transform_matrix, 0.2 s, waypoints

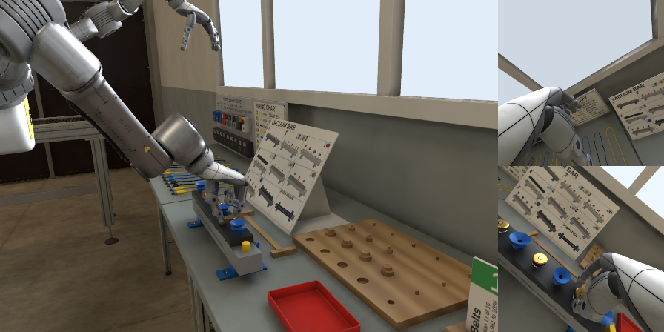R 473 -523 92, 0 -1 -100, 100 -9 0, 7, tips 16 34 134, 25 68 135, 7 49 68, -11 46 60. L 674 -29 506, 0 0 -100, -100 0 0, 104, tips 9 10 133, 25 -112 135, 6 -113 135, -11 -113 131. Camera 85 -1242 415, 51 82 -24, 84 -54 -5
right matrix: 0.092 0.996 0.003 0.473 0.996 -0.092 -0.007 -0.523 -0.006 0.004 -1.000 0.092; gripper: 0.007; thumb: 0.016 0.034 0.134; index: 0.025 0.068 0.135; middle: 0.007 0.049 0.068; ring: -0.011 0.046 0.060
left matrix: 0.000 -1.000 -0.002 0.674 -1.000 0.000 0.002 -0.029 -0.002 0.002 -1.000 0.506; gripper: 0.104; thumb: 0.009 0.010 0.133; index: 0.025 -0.112 0.135; middle: 0.006 -0.113 0.135; ring: -0.011 -0.113 0.131

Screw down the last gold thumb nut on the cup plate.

right matrix: 0.117 0.993 0.004 0.473 0.993 -0.117 -0.008 -0.525 -0.008 0.005 -1.000 0.092; gripper: 0.000; thumb: 0.022 0.063 0.122; index: 0.021 0.042 0.124
